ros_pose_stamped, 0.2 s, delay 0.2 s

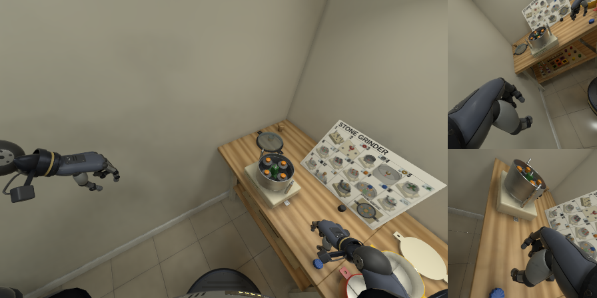R 295 -351 88, -1 1 -100, 100 2 -1, 30, tips 15 16 124, 15 78 125, 6 44 74, -10 41 66, -22 39 59. L 390 361 332, 0 -1 -100, -64 76 -1, 19, tips 15 -23 124, 15 -71 125, 6 -43 74, -10 -41 66, -21 -39 60. Base. Head 0 49. Camera 129 0 788, 66 0 -75, 0 -100 0
right_pose: {position: {x: 0.2947, y: -0.3508, z: 0.0877}, orientation: {x: -0.700, y: -0.714, z: -0.002, w: 0.007}}
right_gripper: {position: 0.0297}
right_thumb: {thumb_x: 0.0154, thumb_y: 0.0160, thumb_z: 0.1240}
right_index: {index_x: 0.0152, index_y: 0.0777, index_z: 0.1251}
right_middle: {middle_x: 0.0063, middle_y: 0.0438, middle_z: 0.0744}
right_ring: {ring_x: -0.0098, ring_y: 0.0407, ring_z: 0.0656}
right_little: {little_x: -0.0215, little_y: 0.0394, little_z: 0.0595}
left_pose: {position: {x: 0.3896, y: 0.3605, z: 0.3318}, orientation: {x: 0.343, y: -0.939, z: 0.004, w: 0.003}}
left_gripper: {position: 0.0186}
left_thumb: {thumb_x: 0.0153, thumb_y: -0.0235, thumb_z: 0.1243}
left_index: {index_x: 0.0153, index_y: -0.0707, index_z: 0.1254}
left_middle: {middle_x: 0.0062, middle_y: -0.0434, middle_z: 0.0744}
left_ring: {ring_x: -0.0098, ring_y: -0.0406, ring_z: 0.0661}
left_little: {little_x: -0.0209, little_y: -0.0388, little_z: 0.0597}
base: {forward: 0.0000, left: 0.0000, turn_left: 0.000}
head: {pan: 0.001, tilt: 0.849}

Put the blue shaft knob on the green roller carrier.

right_pose: {position: {x: 0.2315, y: -0.3626, z: 0.0563}, orientation: {x: -0.726, y: -0.688, z: 0.000, w: 0.004}}
right_gripper: {position: 0.0299}
right_thumb: {thumb_x: 0.0153, thumb_y: 0.0161, thumb_z: 0.1240}
right_index: {index_x: 0.0152, index_y: 0.0776, index_z: 0.1252}
right_middle: {middle_x: 0.0063, middle_y: 0.0438, middle_z: 0.0745}
right_ring: {ring_x: -0.0098, ring_y: 0.0408, ring_z: 0.0649}
right_little: {little_x: -0.0213, little_y: 0.0394, little_z: 0.0601}
left_pose: {position: {x: 0.3894, y: 0.3603, z: 0.3318}, orientation: {x: 0.343, y: -0.939, z: 0.004, w: 0.003}}
left_gripper: {position: 0.0184}
left_thumb: {thumb_x: 0.0153, thumb_y: -0.0232, thumb_z: 0.1244}
left_index: {index_x: 0.0151, index_y: -0.0703, index_z: 0.1254}
left_middle: {middle_x: 0.0062, middle_y: -0.0436, middle_z: 0.0742}
left_ring: {ring_x: -0.0098, ring_y: -0.0407, ring_z: 0.0661}
left_little: {little_x: -0.0207, little_y: -0.0387, little_z: 0.0597}
head: {pan: -0.001, tilt: 0.848}
